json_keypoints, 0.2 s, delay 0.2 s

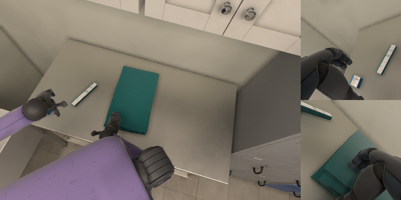R 358 -216 30, 9 -7 -99, 75 -65 11, 65, tips 17 0 105, 26 81 107, 7 81 107. L 477 -11 277, 0 0 -100, -100 0 0, 83, tips 17 11 104, 26 -92 107, 7 -92 107. Camera 20 -188 1034, 34 -26 -91, -48 -87 7
{"right": {"points": [347.5, -208.0, 149.5, 325.9, -188.7, 25.5, 390.2, -243.8, 35.0], "thumb": [16.8, 0.1, 105.0], "index": [26.3, 80.9, 106.8], "middle": [7.2, 80.9, 106.8]}, "left": {"points": [477.3, -11.5, 397.1, 425.7, -11.5, 277.2, 528.3, -11.3, 276.9], "thumb": [16.8, 10.8, 104.2], "index": [26.3, -91.8, 106.5], "middle": [7.2, -91.8, 106.5]}}

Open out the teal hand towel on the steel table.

{"right": {"points": [348.1, -209.5, 149.5, 330.1, -193.4, 26.0, 387.4, -242.6, 34.6], "thumb": [16.7, 4.8, 105.7], "index": [26.3, 76.9, 106.8], "middle": [7.2, 76.9, 106.8]}, "left": {"points": [476.9, -11.4, 397.2, 425.4, -11.4, 277.2, 528.0, -11.3, 277.1]}}
